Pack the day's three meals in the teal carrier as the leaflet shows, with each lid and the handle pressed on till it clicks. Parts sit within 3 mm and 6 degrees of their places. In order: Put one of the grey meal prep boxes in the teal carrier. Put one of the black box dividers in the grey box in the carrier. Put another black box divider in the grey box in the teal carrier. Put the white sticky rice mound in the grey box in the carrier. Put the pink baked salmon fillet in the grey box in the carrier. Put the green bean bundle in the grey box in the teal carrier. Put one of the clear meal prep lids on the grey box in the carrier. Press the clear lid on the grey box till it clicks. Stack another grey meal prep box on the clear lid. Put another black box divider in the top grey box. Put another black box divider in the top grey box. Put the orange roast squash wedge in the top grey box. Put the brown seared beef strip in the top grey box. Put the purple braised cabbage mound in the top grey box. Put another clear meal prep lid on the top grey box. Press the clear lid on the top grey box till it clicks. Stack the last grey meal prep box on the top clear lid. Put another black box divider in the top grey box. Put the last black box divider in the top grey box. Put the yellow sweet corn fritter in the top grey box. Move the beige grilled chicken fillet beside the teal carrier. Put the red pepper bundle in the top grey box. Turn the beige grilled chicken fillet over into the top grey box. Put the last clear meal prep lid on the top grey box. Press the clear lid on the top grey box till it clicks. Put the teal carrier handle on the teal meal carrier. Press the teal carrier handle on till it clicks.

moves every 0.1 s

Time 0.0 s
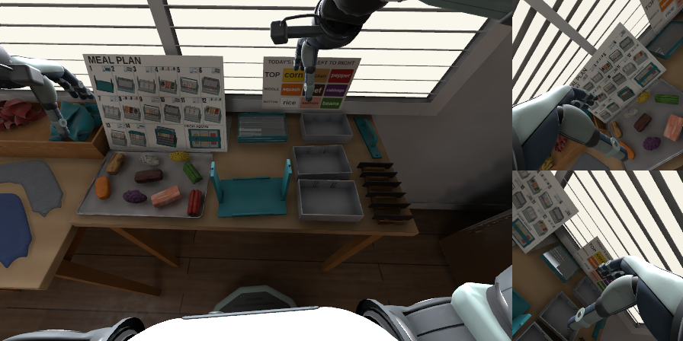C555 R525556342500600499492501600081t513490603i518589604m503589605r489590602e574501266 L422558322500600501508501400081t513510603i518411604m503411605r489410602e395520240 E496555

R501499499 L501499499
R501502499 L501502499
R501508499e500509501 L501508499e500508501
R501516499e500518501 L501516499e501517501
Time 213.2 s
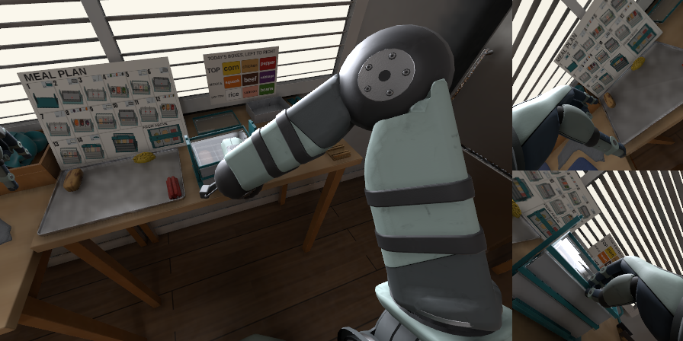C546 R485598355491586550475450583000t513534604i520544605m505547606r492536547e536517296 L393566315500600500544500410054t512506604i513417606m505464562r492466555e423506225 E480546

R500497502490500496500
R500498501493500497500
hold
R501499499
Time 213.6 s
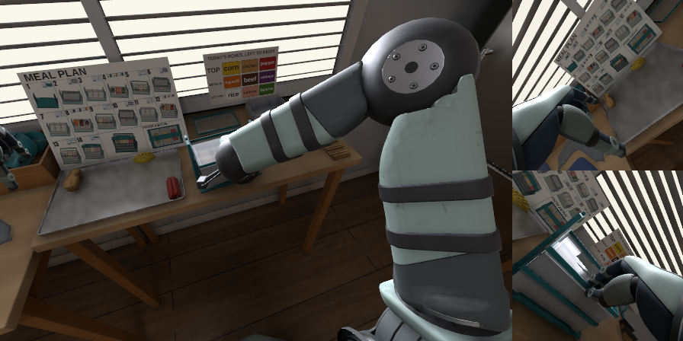C546 R484597356495591541473460587000t513534604i520544605m505547606r492536547e539516297 L393566315500600500544500410054t512506604i513417606m505464562r492466555e422506225 E480546

hold
hold
R502499498
R502499497
hold
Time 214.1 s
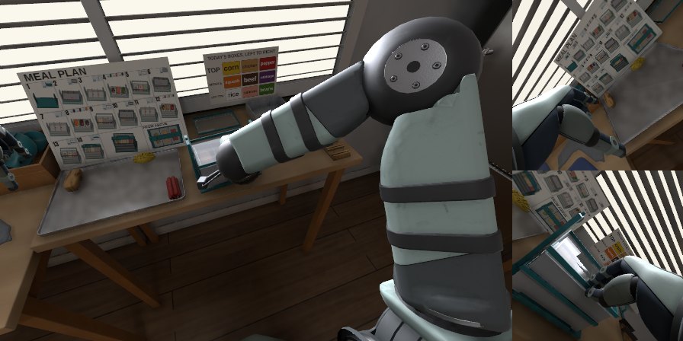C546 R484597355494591541473459587000t513534604i520544605m505547606r492536547e540516296 L393566315500600499544500410054t512506604i513417606m505464562r492466555e422506225 E480546

Rt502509497i498492497m500495498
Rt501503499i499497499m500498499
Rt500499500i500501500m500501500
hold
R501500499t500499500m500501500
Rt500499500i500500499
Rt500497500i500502499m500503499
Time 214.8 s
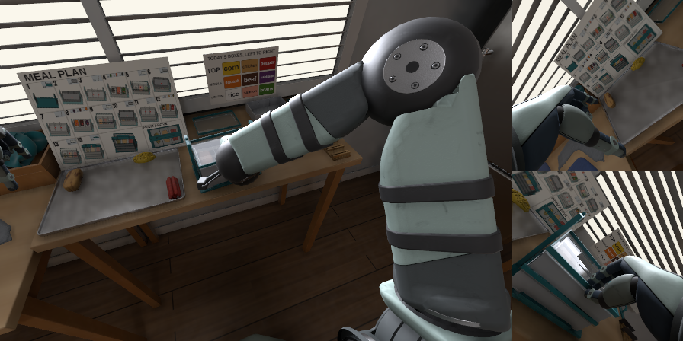C546 R484597355495591541473459587003t513532604i520546605m506549607r492536547e540516296 L393566315500600500544500410054t512506604i513417606m505464562r492466555e422506225 E480546

Rt500495500i500507499m500505499r500499502
Rt500495500i500507500m500503499r500498505
Rt500497500i500504500r500498506
R501498499r500498505
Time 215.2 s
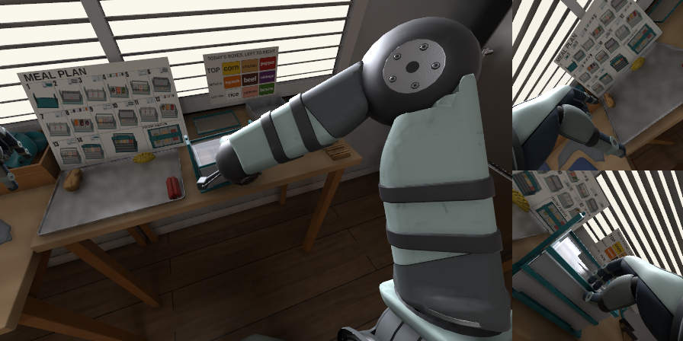C546 R484597355495591541473459587013t512527604i520552605m506552606r492534552e539516296 L393566315500600500544500410054t512506604i513417606m505464562r492466555e422506225 E480546

R501491499i500499500r500499504e506499500
R501484500r500500503
R499483505497499500500
R496487512493496499500
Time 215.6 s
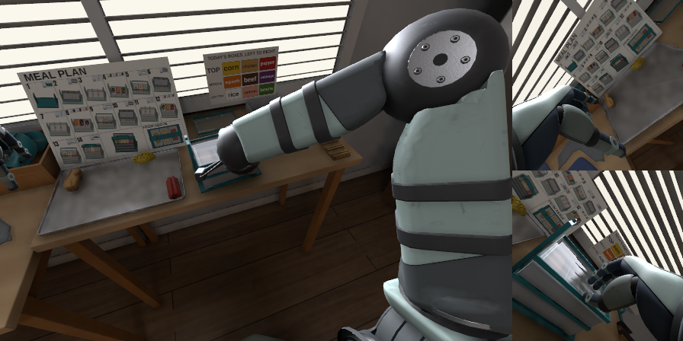C546 R484592357494592538472462588012t513527604i520552605m506552606r492534555e543515296 L393566315500600500544500410054t512506604i513417606m505464562r492466555e422506225 E480546

R492490520489494499500
R490493527486492498500
R489497529485492498500
R490501525487492499500
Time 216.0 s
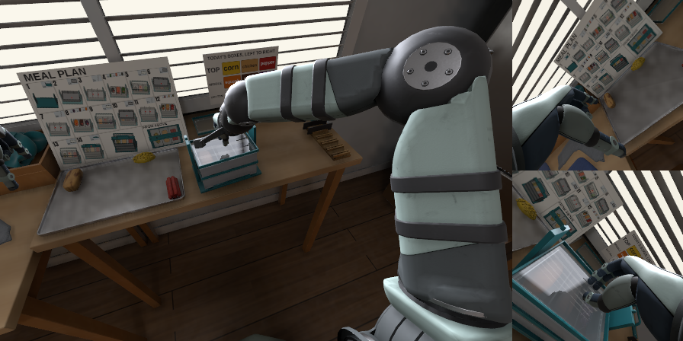C546 R479590368494598518461481590012t513527604i520552605m506552606r492534555e546519300 L392566315500600500544500410054t512506604i513417606m505464562r492466555e422506225 E480546

R494509515492494500500
R498516505497498500500
R500512500
R501504499
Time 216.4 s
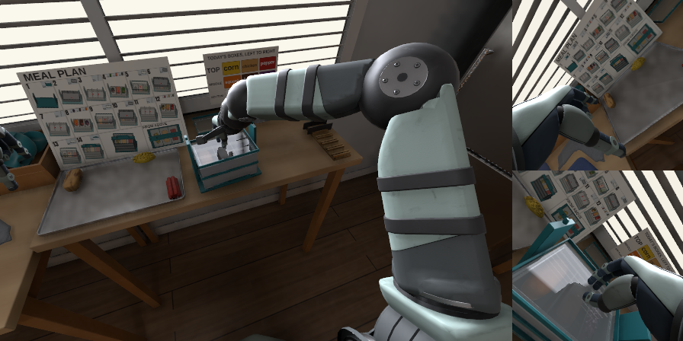C546 R477595370494599513458486590012t513527604i520552605m506552606r492534555e545523304 L393566315500600500544500410054t512506604i513417606m505464562r492466555e422505224 E480546

hold
hold
R501503500
R501506500
R501507499
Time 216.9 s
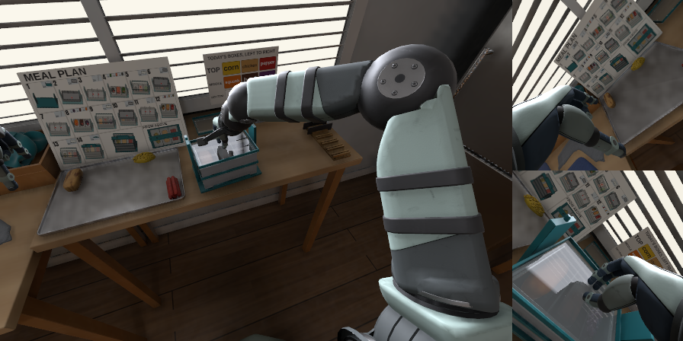C546 R478596370494599513458486590012t513527604i520552605m506552606r492534555e545524305 L393566315500600500544500410054t512506604i513417606m505464562r492466555e422505225 E480546

R501506499
R501506499
Rt500498501
hold
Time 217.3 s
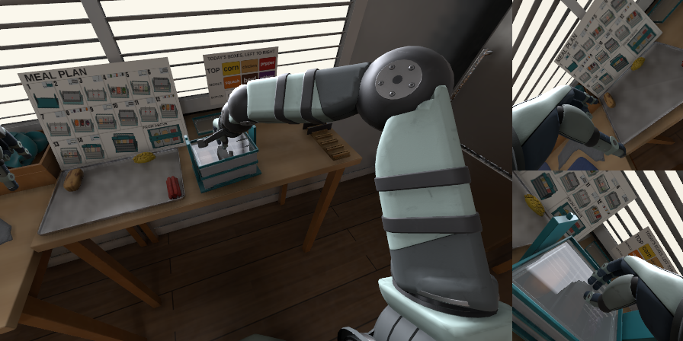C545 R477597371494599513458485590011t512529604i520552605m506552606r492534555e545524306 L392566315500600500544500410054t512506604i513417606m505464562r492466555e422506225 E480546

hold
R501498500t501497501
R501491499t501494501i500502500m500502499
R500484499t500492501i500505501m500504500
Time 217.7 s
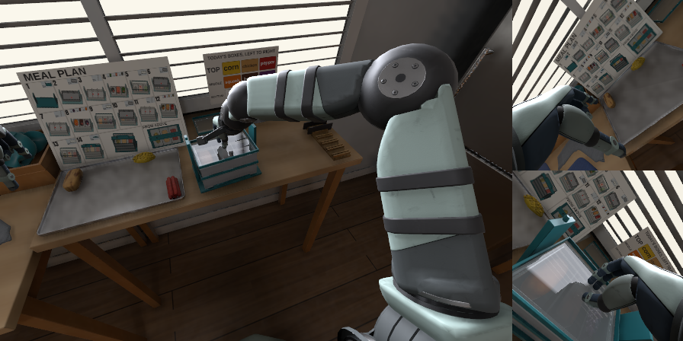C546 R478595370494599512458486590016t513525605i520552605m506553605r492534555e545523304 L392566315500600499544500410054t512506604i513417606m505464562r492466555e422506225 E480546

R501479498t500496500
R501479498i500503500
R501483498
R501490499
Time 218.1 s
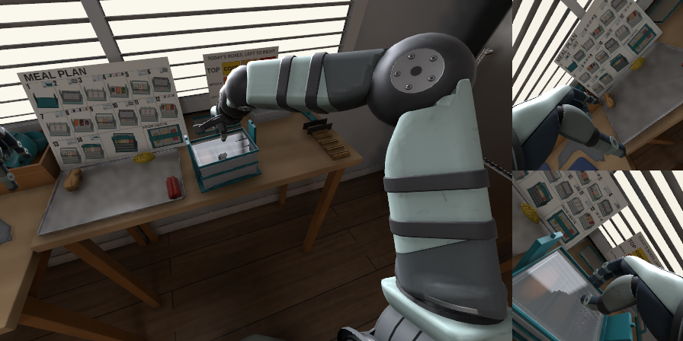C546 R478587370494599513458486590022t513522605i520556605m506556606r492534555e545520302 L393566315500600500544500410054t512506604i513417606m505464562r492466555e422505225 E480546

hold
hold
hold
B500499501
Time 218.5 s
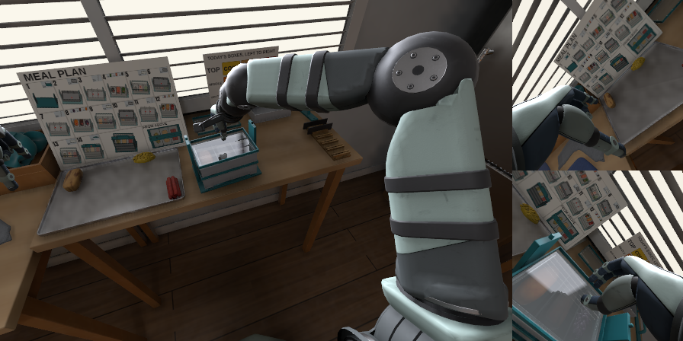C546 R478587370494599513458486590022t513522605i520556605m506556606r492534555e545520302 L393566315500600500544500410054t512506604i513417606m505464562r492466555e422505225 E480546

B504491510
B510478525
B517464541
B521456550
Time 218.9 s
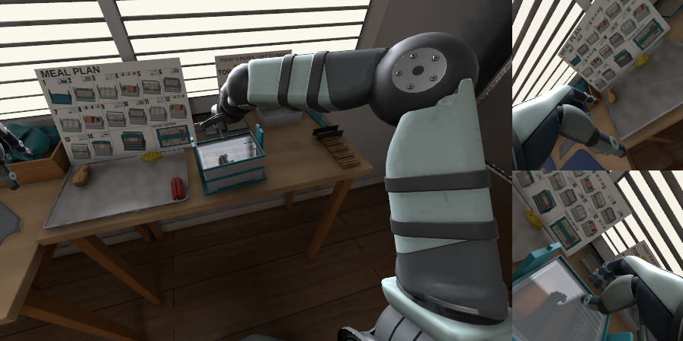C545 R478587371494599513458486590022t513522605i520556605m506556606r492534555e546520300 L393566316500600500544500410054t512506604i513417606m505464562r492466555e422506226 E480546

B522454552
B519460546
B513472533
B506487515
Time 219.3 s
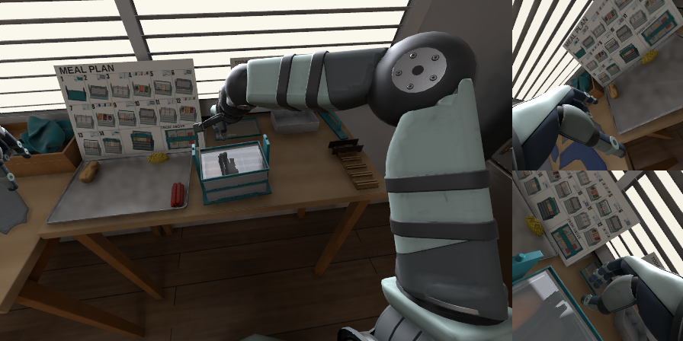C546 R477587370494599512458486590022t513522605i520556605m506556606r492534555e544520299 L392566315499600499544500410054t512506604i513417606m505464562r492466555e420505223 E480546

hold
hold
hold
hold
